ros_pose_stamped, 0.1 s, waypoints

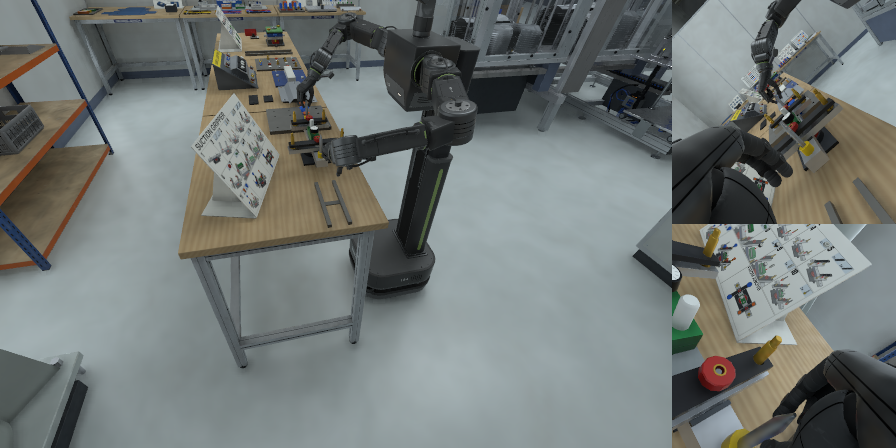R 444 -220 1034, 1 3 -100, 93 37 3, 8, tips 12 25 104, 14 53 105, 5 38 63, -9 35 56, -18 34 51. L 444 355 1071, 0 -34 -94, 0 94 -34, 52, tips 13 -7 105, 20 -71 106, 6 -72 105, -9 -34 55, -18 -33 50. Base. Camera 655 1177 1595, -19 -71 -67, -97 23 2
right_pose: {position: {x: 0.4437, y: -0.2196, z: 1.0343}, orientation: {x: -0.561, y: -0.828, z: -0.017, w: 0.003}}
right_gripper: {position: 0.0075}
right_thumb: {thumb_x: 0.0120, thumb_y: 0.0250, thumb_z: 0.1039}
right_index: {index_x: 0.0139, index_y: 0.0526, index_z: 0.1049}
right_middle: {middle_x: 0.0055, middle_y: 0.0376, middle_z: 0.0632}
right_ring: {ring_x: -0.0088, ring_y: 0.0348, ring_z: 0.0562}
right_little: {little_x: -0.0177, little_y: 0.0336, little_z: 0.0505}
left_pose: {position: {x: 0.4444, y: 0.3549, z: 1.0705}, orientation: {x: 0.002, y: -0.985, z: 0.173, w: 0.002}}
left_gripper: {position: 0.0519}
left_thumb: {thumb_x: 0.0126, thumb_y: -0.0070, thumb_z: 0.1047}
left_index: {index_x: 0.0197, index_y: -0.0714, index_z: 0.1056}
left_middle: {middle_x: 0.0058, middle_y: -0.0717, middle_z: 0.1054}
left_ring: {ring_x: -0.0088, ring_y: -0.0342, ring_z: 0.0555}
left_little: {little_x: -0.0176, little_y: -0.0330, little_z: 0.0498}
base: {forward: 0.0000, left: 0.0000, turn_left: 0.000}

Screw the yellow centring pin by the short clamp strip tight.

right_pose: {position: {x: 0.4441, y: -0.2204, z: 1.0346}, orientation: {x: -0.561, y: -0.828, z: -0.010, w: 0.002}}
right_gripper: {position: 0.0066}
right_thumb: {thumb_x: 0.0044, thumb_y: 0.0265, thumb_z: 0.1039}
right_index: {index_x: 0.0201, index_y: 0.0516, index_z: 0.1049}
right_middle: {middle_x: 0.0055, middle_y: 0.0376, middle_z: 0.0631}
right_ring: {ring_x: -0.0088, ring_y: 0.0348, ring_z: 0.0554}
right_little: {little_x: -0.0172, little_y: 0.0337, little_z: 0.0498}
left_pose: {position: {x: 0.4447, y: 0.3549, z: 1.0702}, orientation: {x: 0.002, y: -0.985, z: 0.173, w: 0.003}}
left_gripper: {position: 0.0521}
left_thumb: {thumb_x: 0.0127, thumb_y: -0.0066, thumb_z: 0.1047}
left_index: {index_x: 0.0197, index_y: -0.0716, index_z: 0.1056}
left_middle: {middle_x: 0.0058, middle_y: -0.0718, middle_z: 0.1054}
left_little: {little_x: -0.0174, little_y: -0.0330, little_z: 0.0498}
base: {forward: 0.0000, left: -0.0001, turn_left: 0.000}
